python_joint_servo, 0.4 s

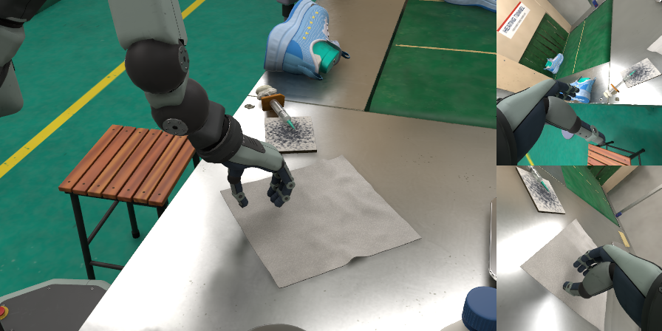R joints 138 5 -47 135 -46 23 -32, 394 -366 32, 0 -1 -100, 99 -11 0, 31, tips 13 17 104, 18 61 105, 4 60 105, -10 61 102. L joints 160 -5 60 105 51 -23 19, 434 -48 236, 0 0 -100, -100 0 0, 81, tips 13 10 103, 18 -89 104, 3 -89 105, -11 -90 102. Torso joints 630. Camera 130 -946 543, 32 75 -58, 90 -43 -5
right.servo_j([2.410, 0.093, -0.823, 2.354, -0.794, 0.395, -0.565])
right.gripper.move(0.031)
right.move_thumb(0.013, 0.017, 0.104)
right.move_index(0.018, 0.061, 0.105)
right.move_middle(0.004, 0.060, 0.105)
right.move_ring(-0.010, 0.061, 0.102)
left.servo_j([2.784, -0.083, 1.051, 1.834, 0.885, -0.409, 0.339])
left.gripper.move(0.081)
left.move_thumb(0.013, 0.010, 0.103)
left.move_index(0.018, -0.089, 0.104)
left.move_middle(0.003, -0.089, 0.105)
left.move_ring(-0.011, -0.090, 0.102)
torso.move(0.630)

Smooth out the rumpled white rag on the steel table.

right.servo_j([2.429, 0.251, -0.937, 2.210, -0.846, 0.243, -0.670])
right.gripper.move(0.030)
right.move_thumb(0.012, 0.018, 0.104)
right.move_index(0.018, 0.060, 0.105)
left.servo_j([2.783, -0.083, 1.050, 1.835, 0.885, -0.408, 0.339])
